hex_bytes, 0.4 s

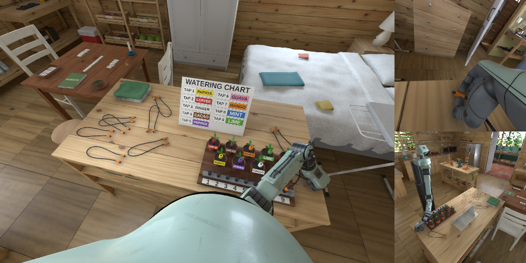R 590 811 301, 19 97 13, 66 -2 -75, 3, tips 23 38 128, 24 69 130, 8 52 89, -13 49 79. Base. Camera 1628, 0 79 61, 100 0 0

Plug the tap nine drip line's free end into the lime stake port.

8047FF7F6800800800FFF80081F7F18057E27FE8018027BE8008017D5800800800
